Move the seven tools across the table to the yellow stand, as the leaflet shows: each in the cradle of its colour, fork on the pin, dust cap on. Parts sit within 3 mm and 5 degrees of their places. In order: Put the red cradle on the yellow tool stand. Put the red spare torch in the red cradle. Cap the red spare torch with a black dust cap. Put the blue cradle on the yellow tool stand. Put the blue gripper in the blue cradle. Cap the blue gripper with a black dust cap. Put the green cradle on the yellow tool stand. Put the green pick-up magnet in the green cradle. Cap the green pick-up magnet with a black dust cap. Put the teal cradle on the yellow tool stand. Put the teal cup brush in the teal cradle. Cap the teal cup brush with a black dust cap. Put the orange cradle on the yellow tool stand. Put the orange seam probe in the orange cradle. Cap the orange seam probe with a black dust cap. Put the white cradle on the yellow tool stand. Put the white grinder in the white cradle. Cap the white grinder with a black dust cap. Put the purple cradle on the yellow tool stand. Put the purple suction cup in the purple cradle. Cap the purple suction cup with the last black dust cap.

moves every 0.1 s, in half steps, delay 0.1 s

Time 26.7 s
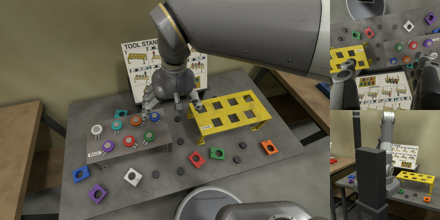C557 R502610320499600500400499495152t500408676i530590678m500590678r470590678e572523252

hold
B500500498
B500500493
B500500485
B500500478
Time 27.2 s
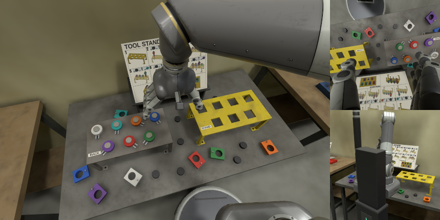C557 R504610321499600500400499497152t500408676i530590678m500590678r470590678e572523252

R502500501 B500500471
R502500501 B500500464
B500500458
R502500501 B500500452
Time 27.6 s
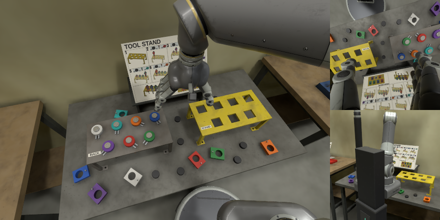C557 R515610328499600500400499507152t500408676i530590678m500590678r470590678e575523253

R502500501 B500500447
B500500442
B500500436
B500500432
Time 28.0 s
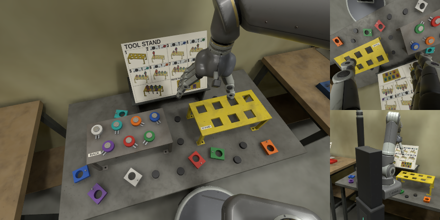C557 R536610339499600500403499524152t500408676i530590678m500590678r470590678e582523254

B500500429
B500500425
B500500422
R503500499 B500500421
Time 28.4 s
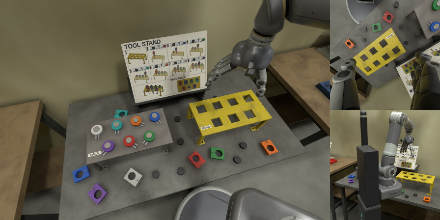C557 R566610346499600500411499545152t500408676i530590678m500590678r470590678e592523253

B500500420
B500500419
B500500418
B500500419
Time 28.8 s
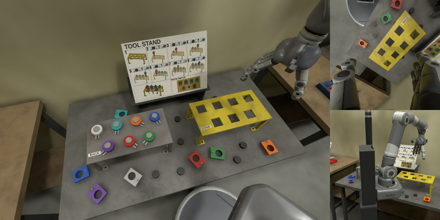C557 R601610347499600500425499566152t500408676i530590678m500590678r470590678e602523250

B500500420
R500498500 B500500422
B500500424
R500500500 B500500428
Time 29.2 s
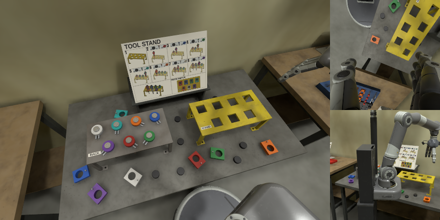C557 R634610338499600500443499582152t500408676i530590678m500590678r470590678e611523245

B500500431
B500500435
B500500440
B500500446
